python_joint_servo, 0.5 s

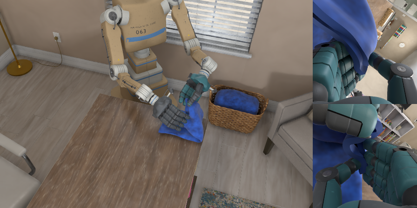R joints 47 17 69 48 -45 23, 859 -150 874, 82 46 -33, 57 -59 58, 0, tips 0 -18 180, 43 6 183, 14 6 183, -14 6 183, -43 6 183. L joints 63 5 59 -123 58 -12, 816 -84 953, 52 -79 -33, 60 6 80, 0, tips 0 17 180, 43 -10 184, 14 -10 184, -14 -10 184, -43 -10 184. Torso joints 366. Camera 1728 -751 2145, -61 31 -73, 45 89 0
right.servo_j([0.819, 0.304, 1.207, 0.839, -0.781, 0.395])
right.gripper.move(0.000)
right.move_thumb(0.000, -0.018, 0.180)
right.move_index(0.043, 0.006, 0.183)
right.move_middle(0.014, 0.006, 0.183)
right.move_ring(-0.014, 0.006, 0.183)
right.move_little(-0.043, 0.006, 0.183)
left.servo_j([1.093, 0.090, 1.022, -2.138, 1.010, -0.212])
left.gripper.move(0.000)
left.move_thumb(0.000, 0.017, 0.180)
left.move_index(0.043, -0.010, 0.184)
left.move_middle(0.014, -0.010, 0.184)
left.move_ring(-0.014, -0.010, 0.184)
left.move_little(-0.043, -0.010, 0.184)
torso.move(0.366)

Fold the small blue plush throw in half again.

right.servo_j([0.831, 0.341, 1.186, 0.900, -0.814, 0.192])
right.move_thumb(0.000, 0.006, 0.168)
right.move_index(0.043, -0.005, 0.178)
right.move_middle(0.014, -0.005, 0.178)
right.move_ring(-0.014, -0.005, 0.178)
right.move_little(-0.043, -0.005, 0.178)
left.servo_j([1.078, 0.085, 1.043, -2.145, 1.088, -0.355])
left.move_thumb(0.000, 0.004, 0.176)
left.move_index(0.043, -0.003, 0.181)
left.move_middle(0.014, -0.003, 0.181)
left.move_ring(-0.014, -0.003, 0.181)
left.move_little(-0.043, -0.003, 0.181)
